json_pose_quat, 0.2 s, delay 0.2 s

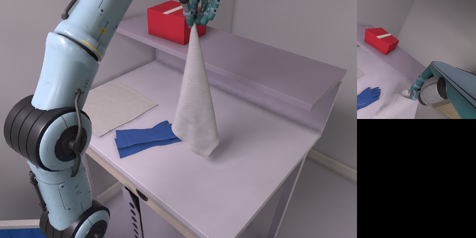R 525 385 528, 4 3 -100, 67 74 5, 0, tips 18 48 149, 25 63 150, 4 59 150, -15 57 145, -33 60 130. Camera 457 -380 788, 3 79 -61, 100 -4 0
{"arm": {"position": [0.525, 0.385, 0.528], "rotation": [0.012, 0.361, 0.932, 0.022], "gripper": 0.000, "thumb": [0.018, 0.048, 0.149], "index": [0.025, 0.063, 0.150], "middle": [0.004, 0.059, 0.150], "ring": [-0.015, 0.057, 0.145], "little": [-0.033, 0.060, 0.130]}}

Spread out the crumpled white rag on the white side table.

{"arm": {"position": [0.550, 0.506, 0.522], "rotation": [0.010, 0.361, 0.932, 0.026], "thumb": [0.019, 0.065, 0.143], "index": [0.024, 0.053, 0.147], "middle": [0.005, 0.053, 0.147]}}
